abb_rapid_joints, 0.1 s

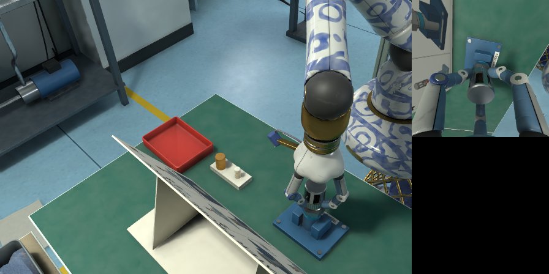R joints 26 39 69 101 -40 68 -122, 473 176 959, 0 0 -100, -100 5 0, 33, tips 0 -24 146, 21 12 146, -21 13 146. Torso joints 493. Camera 823 553 1616, -26 -67 -69, -89 44 -10
MoveAbsJ [25.6,39.3,69.0,101.4,-39.7,67.9,-121.6], vmax, fine, tool0;
g_MoveTo 32.7;
Set_thumb [0.0,-23.6,145.6];
Set_index [21.5,11.8,146.3];
Set_middle [-21.3,12.7,146.2];
Set_torso [493.1];

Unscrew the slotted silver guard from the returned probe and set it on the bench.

MoveAbsJ [25.7,39.3,69.2,101.4,-39.7,68.0,-121.9], vmax, fine, tool0;
g_MoveTo 18.1;
Set_thumb [0.0,-5.9,137.3];
Set_index [-3.4,-0.6,132.7];
Set_middle [2.2,-1.9,132.7];
